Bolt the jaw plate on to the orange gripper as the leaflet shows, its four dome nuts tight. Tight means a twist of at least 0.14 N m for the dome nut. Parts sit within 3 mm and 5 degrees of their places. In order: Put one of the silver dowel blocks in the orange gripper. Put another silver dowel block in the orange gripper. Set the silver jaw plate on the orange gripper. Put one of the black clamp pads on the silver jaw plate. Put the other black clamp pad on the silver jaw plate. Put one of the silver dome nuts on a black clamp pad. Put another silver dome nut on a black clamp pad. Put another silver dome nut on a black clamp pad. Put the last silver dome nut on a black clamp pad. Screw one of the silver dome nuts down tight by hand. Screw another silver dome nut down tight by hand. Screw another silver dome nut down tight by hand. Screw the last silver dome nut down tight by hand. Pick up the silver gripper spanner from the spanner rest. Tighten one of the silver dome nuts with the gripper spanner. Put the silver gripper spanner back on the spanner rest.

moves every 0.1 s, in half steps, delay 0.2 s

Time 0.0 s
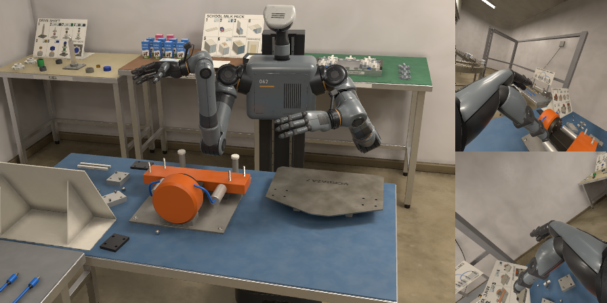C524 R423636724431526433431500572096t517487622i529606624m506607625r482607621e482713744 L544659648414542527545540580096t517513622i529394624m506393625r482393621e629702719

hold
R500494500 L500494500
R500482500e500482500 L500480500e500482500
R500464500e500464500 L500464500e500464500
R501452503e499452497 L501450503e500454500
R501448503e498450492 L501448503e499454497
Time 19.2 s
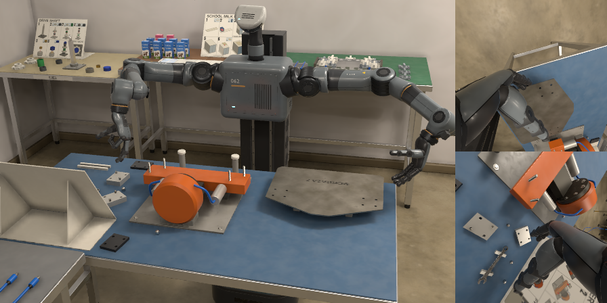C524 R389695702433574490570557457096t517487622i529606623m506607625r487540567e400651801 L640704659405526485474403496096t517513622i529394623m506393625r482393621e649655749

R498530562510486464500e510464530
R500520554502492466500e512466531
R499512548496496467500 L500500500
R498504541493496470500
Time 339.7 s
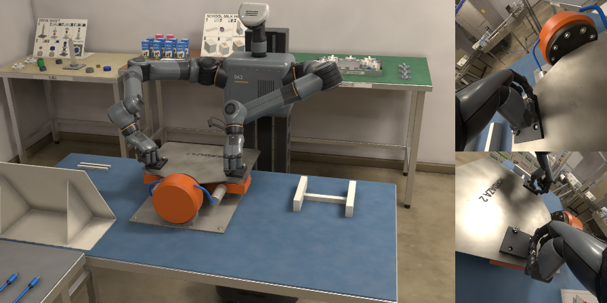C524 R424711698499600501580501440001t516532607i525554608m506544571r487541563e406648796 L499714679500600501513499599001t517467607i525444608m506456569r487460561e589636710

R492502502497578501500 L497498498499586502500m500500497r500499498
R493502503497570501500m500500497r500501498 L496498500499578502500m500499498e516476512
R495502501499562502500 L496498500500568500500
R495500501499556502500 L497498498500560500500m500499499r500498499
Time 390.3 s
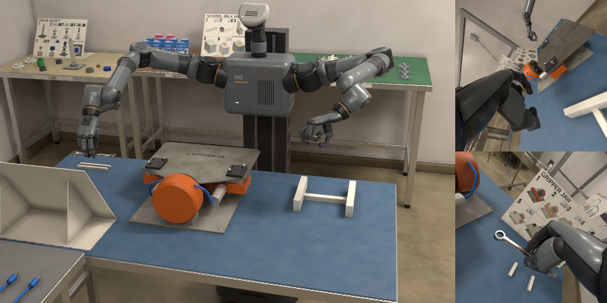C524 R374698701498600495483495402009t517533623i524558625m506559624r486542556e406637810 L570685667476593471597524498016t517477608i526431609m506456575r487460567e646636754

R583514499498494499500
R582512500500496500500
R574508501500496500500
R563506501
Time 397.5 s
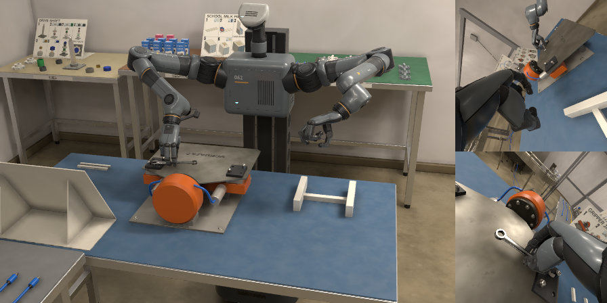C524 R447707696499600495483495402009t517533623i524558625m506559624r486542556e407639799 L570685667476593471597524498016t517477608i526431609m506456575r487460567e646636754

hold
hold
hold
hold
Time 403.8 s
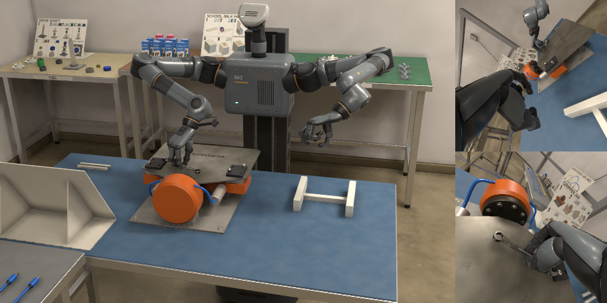C524 R455708692497600496431495427009t517532623i524557625m506559624r486543556e414641778 L570685667476593471597524498016t517477608i526431609m506456575r487460567e646636754

hold
R495500501500506500500
R489502503500512500500
R489502503
R492502505
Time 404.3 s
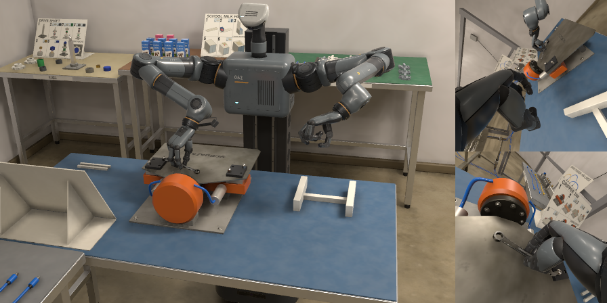C524 R455708692496600496429495430009t517532623i524557625m506559624r486543556e414641778 L570685667476593471597524498016t517477608i526431609m506456575r487460567e646636754

R492502505
R492502505
R490500505500502500500
R488500504500506500500
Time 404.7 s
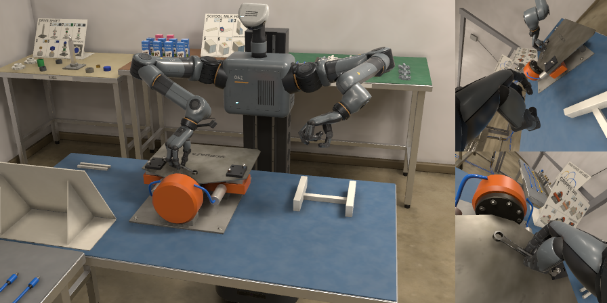C524 R453709693497600496428495431009t517532623i524557625m506559624r486543556e413641778 L570685667476593471597524498016t517477608i526431609m506456575r487460567e646636754

R486500503500508500500
R486500503500508500500
R490498501499506502500
R493498500499506502500
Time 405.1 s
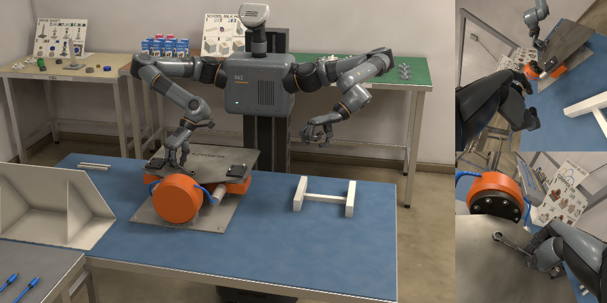C524 R451709693497600496425495434009t517532623i524557625m506559624r486543556e413641779 L570685667476593471597524498016t517477608i526431609m506456575r487460567e646636754

R493500500500506500500
R493500500500506500500e505490496
R496498500500506500500e501492498
R497498498500506500500
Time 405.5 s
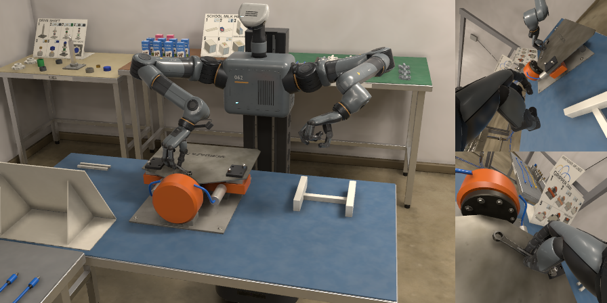C524 R449709693496600497422495438009t517532623i524557625m506559624r486543556e413641779 L570685667476593471597524498016t517477608i526431609m506456575r487460567e646636754

R493500496500512500500i499492497m500497500
R490500494500516500500
R493498496500512500500
R497498498
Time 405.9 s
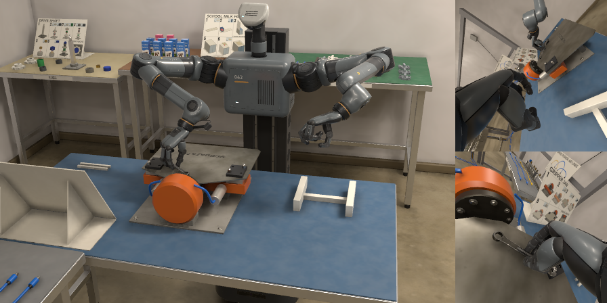C524 R448709693496600497418495443009t517532623i524557625m506559624r486543556e414641778 L570685667476593471597524498016t517477608i526431609m506456575r487460567e646635754

hold
hold
hold
R495500497500506500500
R493500496500512500500
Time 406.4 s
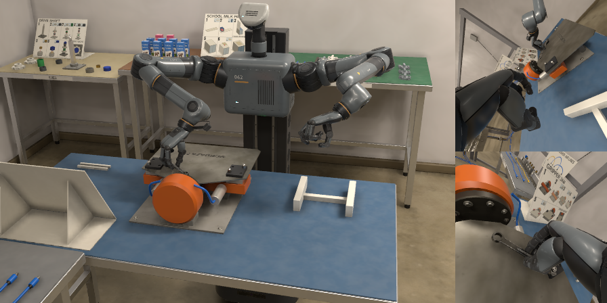C524 R448709692496600497416495447009t517531624i524556625m506558625r486543556e414641776 L570685667476593471597524498016t517477608i526431609m506456575r487460567e646635754

R491500495500512500500
R491500495499510502500
R493498496499508502500
hold
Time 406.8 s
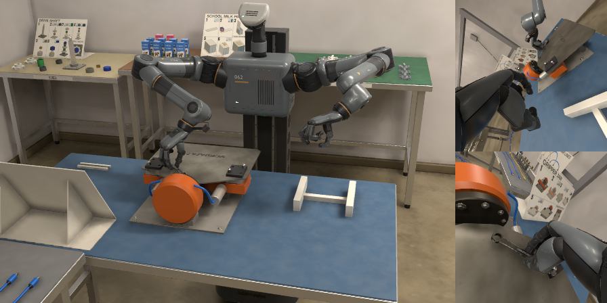C524 R447709692496600497412495453009t517531624i524556625m506558625r486543556e415641775 L570685667476593471597524498016t517477608i526431609m506456575r487460567e646635754

R498500499500500500500
R498500499
Ri500495498m500498499
hold
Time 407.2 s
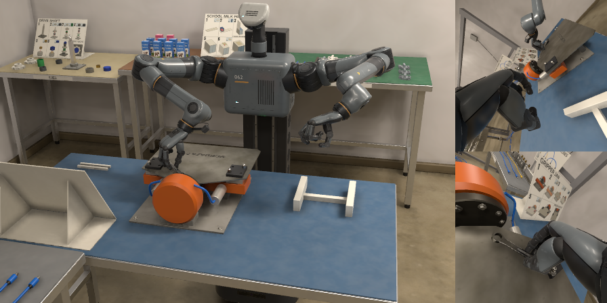C524 R446709691495600497411495455009t517531624i524556625m506558625r486543556e416642774 L570685667476593471597524498016t517477608i526431609m506456575r487460567e646635754

hold
R493500496500508500500
R490500494500516500500
R488500493500518500500
R487500494500516500500
R489498495499512502500
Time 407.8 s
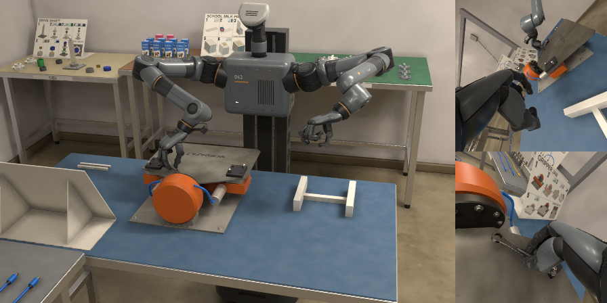C524 R446709691495600498408495460009t517531624i524556624m506558624r486543556e416642773 L570685667476593471597524498016t517477608i526431609m506456575r487460567e646635754

R495498497
hold
hold
R500500500500492500500
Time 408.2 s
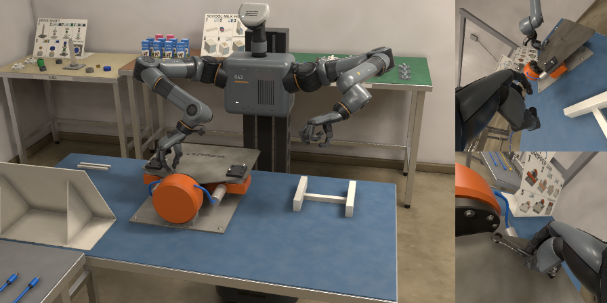C524 R444709690495600498406495468009t516531624i524556624m506558624r486543556e417642771 L570685667476593471597524498016t517477608i526431609m506456575r487460567e646635754

R504500500500488500500e498490508
R507500497500490500500
R510498492t503512497
R515496483
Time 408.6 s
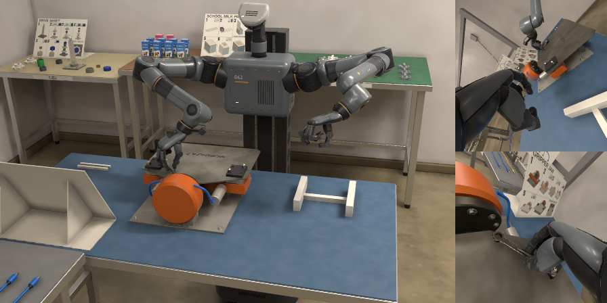C524 R445709690495600498407495464009t516531623i524556625m506558624r486543556e417642772 L570685667476593471597524498016t517477608i526431609m506456575r487460567e646636754

R518494478 L503500499
R513478482 L515502498
R508462495500498500500 L530502497
R510452503498490499500 L543500498
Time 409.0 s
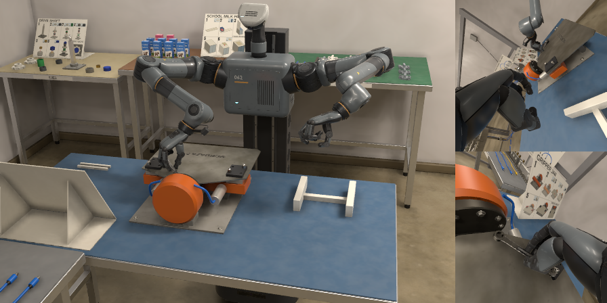C524 R447708688495600498408495462009t517532623i524557625m506559625r486543556e419641769 L570685667476593471597524498016t517477608i526431609m506456575r487460567e646636754

R519454507498482499500t501510497m500496498 L550498498
R535470507501474498500 L553498497
R550490507503468499500 L555500494
R559500508500466500500e503492499 L556500492
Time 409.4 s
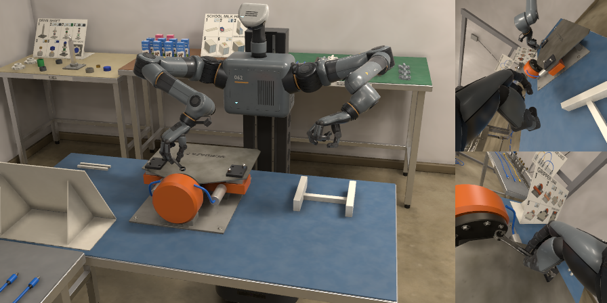C524 R450700687495600497411494455009t517532623i524558625m506559625r486543556e418638771 L579685666476593471597524498016t517477608i526431609m506456575r487460567e646635757

R560500509500466500500 L555500494
R559498510501466498500 L550500498
R559500510501466498500 L543500498
R558500509500466500500 L532500498
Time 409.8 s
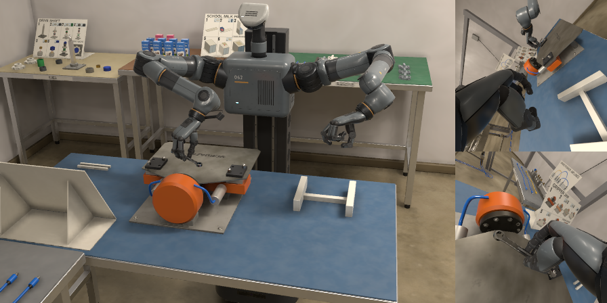C524 R461699689496600497424495435009t517532623i524557625m506558624r486543556e419637771 L590685664476593471597525498016t517477608i526431609m506456575r487460567e647634759

R558500509500466500500 L520500498
R558500509501466498500 L510500499
R557500511501468498500e506496494
R547502507499472497500e505496496
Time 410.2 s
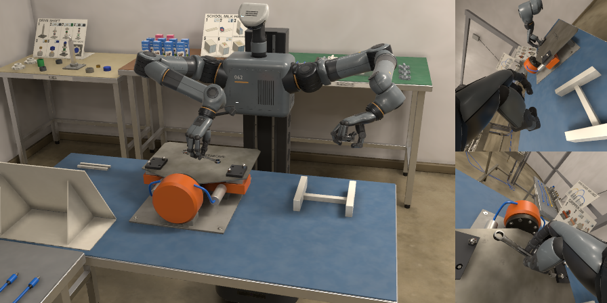C524 R474698691496600496443494418009t517532623i524557625m506558624r486543556e419637770 L598685664476593471597525498016t517477608i526431609m506456575r487460567e647634759

R536506506498476499500
R520512505500484500500
R506514501501492498500
R500508500
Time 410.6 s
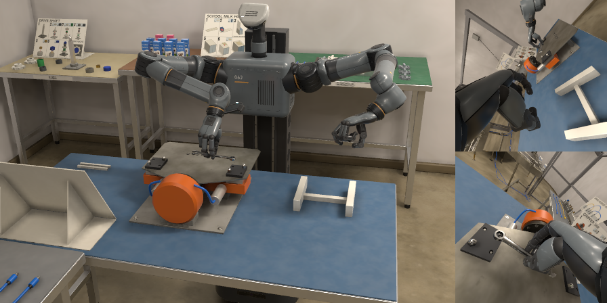C524 R485699692498600495461494408009t517532623i524557625m506558624r486543556e420637769 L598685664476593471597525498016t517477608i526431609m506456575r487460567e647634759

hold
L500500500
hold
hold
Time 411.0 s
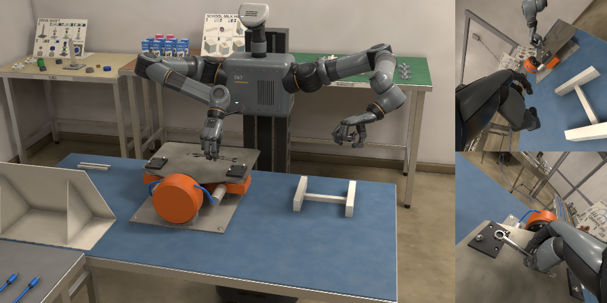C524 R485701692499600495465495407009t517532623i524557625m506558624r486543556e420638769 L598685664476593471597525498016t517477608i526431609m506456575r487460567e647634759

R517500492
R535500484500498500500
R555500475499496502500
R568500469499494502500e550500448
R574498467500494500500e554498449
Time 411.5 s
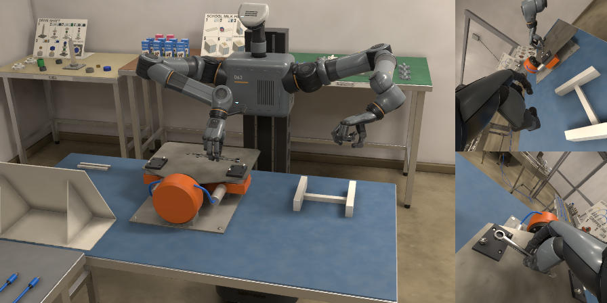C524 R489701691499600495465495406009t517532623i524557625m506558624r486543556e422639766 L598685664476593471597524498016t517477608i526431609m506456575r487460567e647634759

R573498469500494500500e558504451
R571498468e558504455
R571500468498494499500e559502461
R572500466498494499500
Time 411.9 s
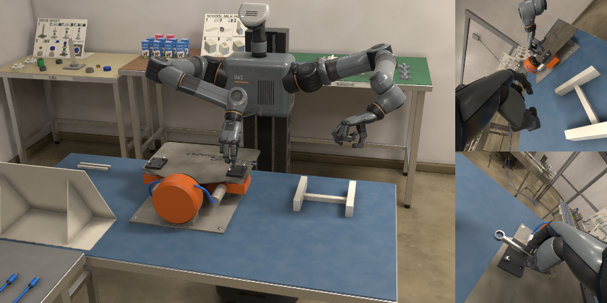C524 R504701684498600496469495405009t517532623i524557625m506558624r486543556e433639754 L598685664476593471597524498016t517477608i526431609m506456575r487460567e647634759

R568504469498494499500
R547518480498496499500
R524534491500496500500
R507534497
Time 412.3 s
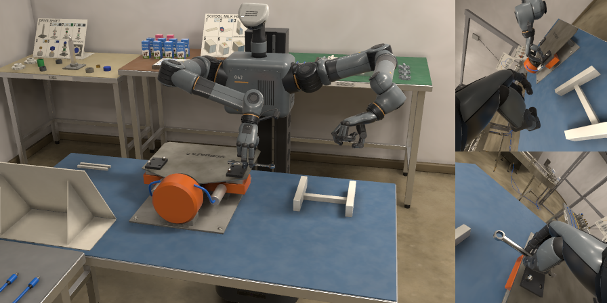C524 R519701676499600495473495404009t517532623i524557625m506558624r486543556e447640746 L598685664476593471597524498016t517477608i526431609m506456575r487460567e647634759

R500522500
R499512502498500499500
hold
hold
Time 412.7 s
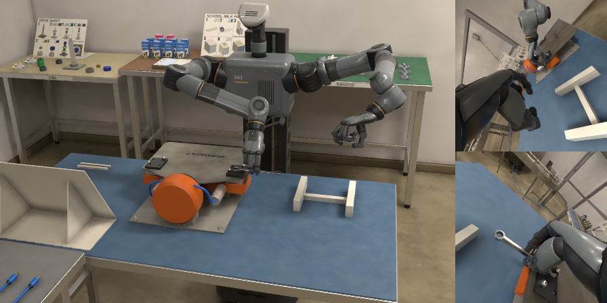C524 R522708675499600496474495403009t517532623i524557625m506558624r486543556e450644744 L598685664476593471597524498016t517477608i526431609m506456575r487460567e647634759

hold
hold
R496500491500512500500
R494500480500522500500
R492500474499528502500e530500490
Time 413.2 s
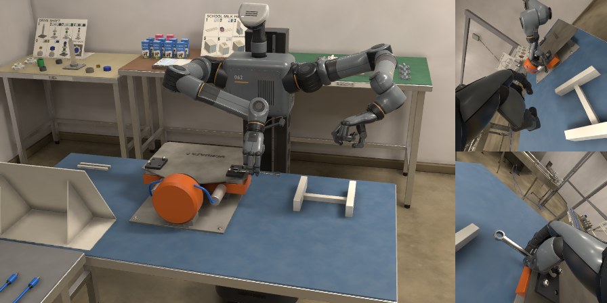C524 R522708675499600495474495403009t517532623i524557625m506558624r486543556e449645744 L598685664476593471597524498016t517477608i526431609m506456575r487460567e647634759

R490500475499530502500e535498489
R490500482500526500500
R489500491500518500500
R490498497
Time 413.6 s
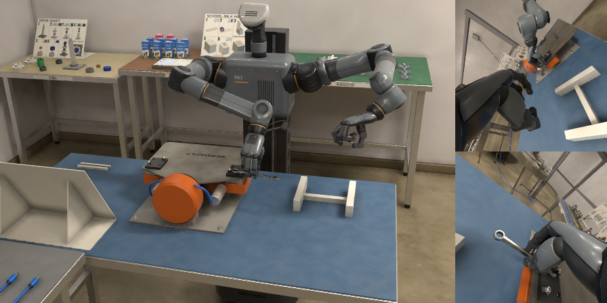C524 R521709670498600495456495410009t517532623i524557625m506558624r486543556e455645742 L598685664476593471597524498016t517477608i526431609m506456575r487460567e647634759

R490500501
R492500502
R492500502
R492498502500502500500
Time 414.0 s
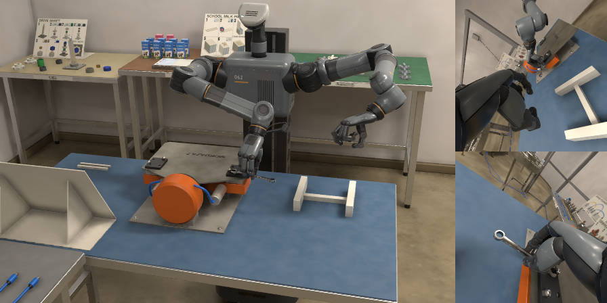C524 R519709669497600496449495414009t517532623i524557625m506558624r486543556e456646741 L598685664476593471597524498016t517477608i526431609m506456575r487460567e647634759

R490500501500504500500
R489500498500506500500
R487500499500508500500
R488498500499508502500
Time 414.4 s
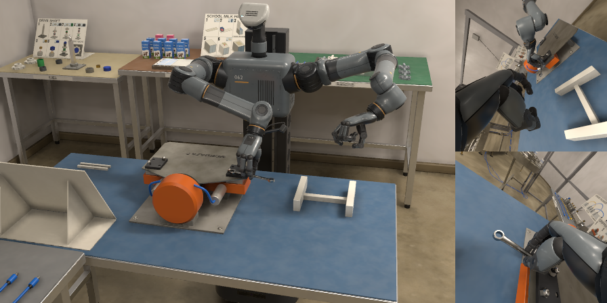C524 R517709669498600496448495414009t518532623i524557625m506558624r486543556e455646742 L598686664476593471597525498016t517477608i526431609m506456575r487460567e647634759

R488498500499508502500
R490500501500506500500
R490500501500506500500
R490500501500506500500
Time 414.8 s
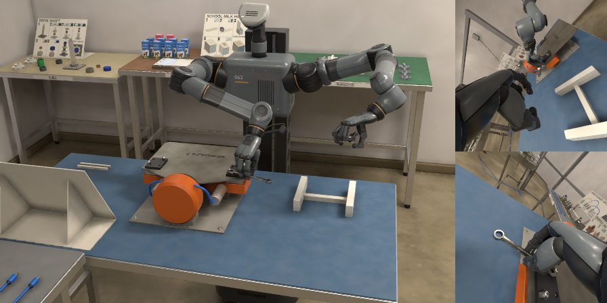C524 R516709668497600495444494417009t518532623i524558625m506558624r486543556e456646742 L598686664476593471597525498016t517477608i526431609m506456575r487460567e647634759

R491500499500508500500t499510497m500496498
R490498497500514500500
R490498494500520500500
R492498490500522500500
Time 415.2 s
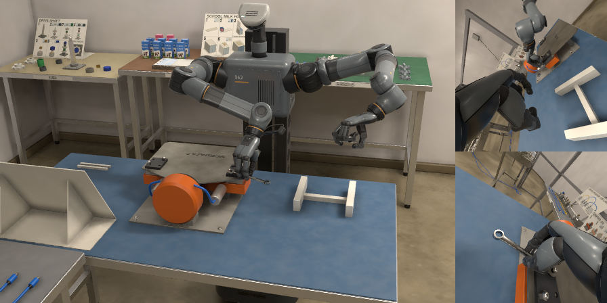C524 R514709668497600495440495420009t518532623i524558625m506558624r486543556e456646742 L598686664476593471597525498016t517477608i526431609m506456575r487460567e647634759

R493500489499520502500
R494498494499512502500
hold
hold
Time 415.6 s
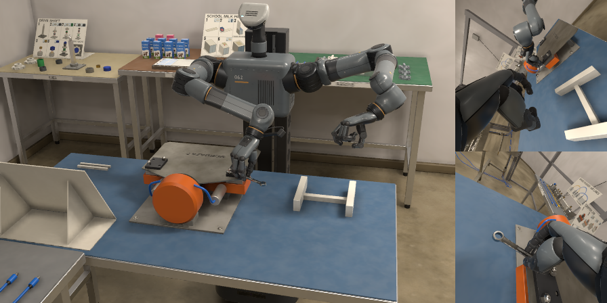C524 R512709666497600496429495430009t517531623i524557625m506558624r486543556e459648740 L598686664476593471597525498016t517477608i526431609m506456575r487460567e647634759

hold
R492498493500510500500
R488498488500520500500e522500495
R485498486499524502500i500497499e524500496
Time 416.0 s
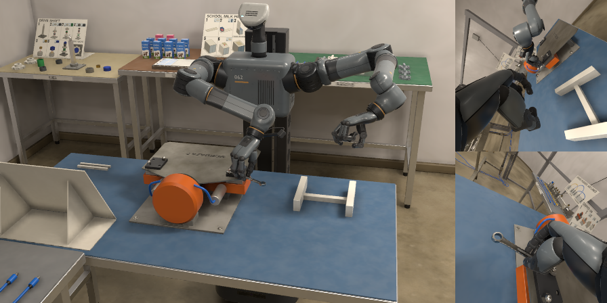C524 R512709666496600496427495432009t516531623i524556624m506558624r486543556e460648740 L598685664476593471597525498016t517477608i526431609m506456575r487460567e647634759

R485498486499522502500e521502496
R489500491500514500500t503513497m500498499
R491498492
hold
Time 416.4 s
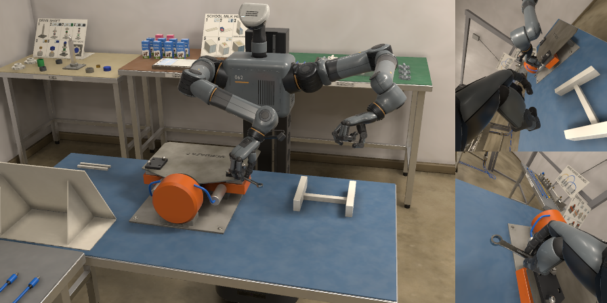C524 R511709665496600497417495444010t515530624i524555624m506557624r486543556e464648739 L598685664476593471597525498016t517477608i526431609m506456575r487460567e647634759

hold
hold
R502500501500488500500
R506500506500478500500
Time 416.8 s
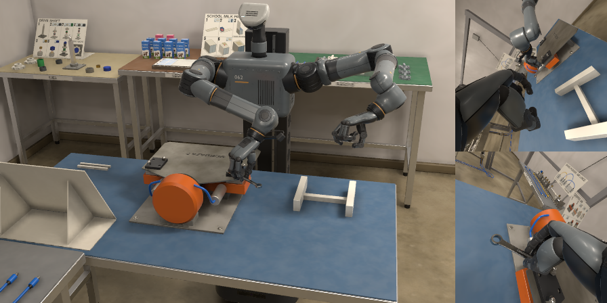C524 R510709664496600498417495445010t516529624i524555624m506557624r486543556e465648739 L598685664476593471597525498016t517477608i526431609m506456575r487460567e647634759

R508500502500482500500t503514496
R512500496
R518498490t502512497i500495499
R524494487t503511497
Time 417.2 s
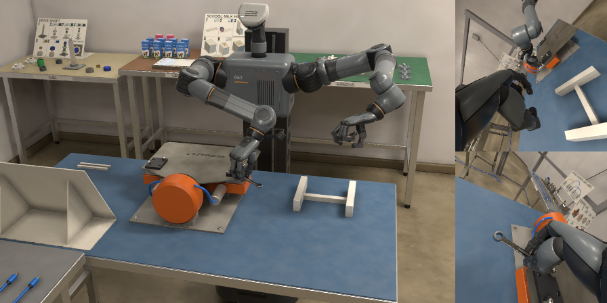C524 R511709665496600497423495436009t516532624i524557625m506558624r486543556e462648740 L598685664476593471597524498016t517477608i526431609m506456575r487460567e647634759

R521478489498496499500 L503502499
R514466499498492499500
R512470519500480500500
R516484535500468500500e464480509 L496496502
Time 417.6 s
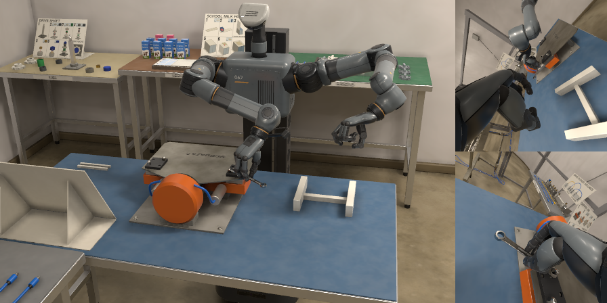C524 R515706663496600497425495435009t517533623i524558625m506559624r486543556e466648739 L598686663476593471597525498016t517477608i526431609m506456575r487460567e647634759

R523494542500462500500e460480511
R527500544501460498500i500493497m500496498e463486510
R530502544503462499500e468488511
R529502545503462499500
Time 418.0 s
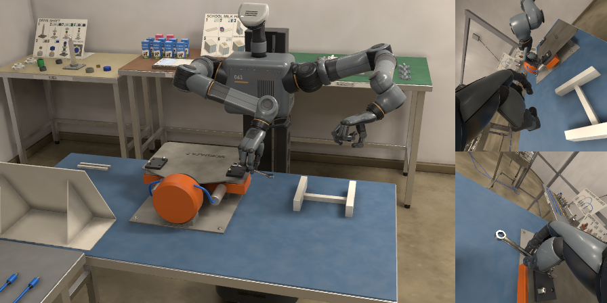C524 R520703670497600495442494419009t517533623i524558626m506559624r486543556e460644741 L598685664476593471597525498016t517477608i526431609m506456575r487460567e647634759

R529500545500462500500
R529500545501462498500
R527500544503460499500
R528498543503460499500
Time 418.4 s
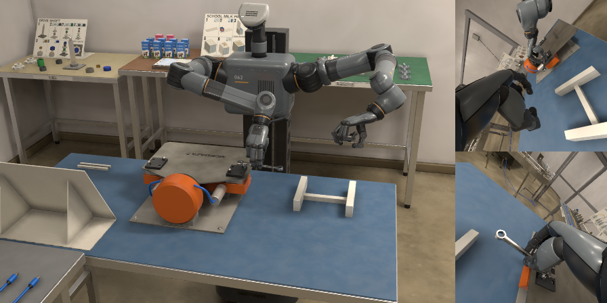C524 R526703679498600494467494406009t517533623i524558625m506558624r486543556e453642743 L598685664476593471597525498016t517477608i526431609m506456575r487460567e647634759

R530500544501462498500
R526502542501464498500e480496509
R520508533500466500500e483496508
R512516519500472500500
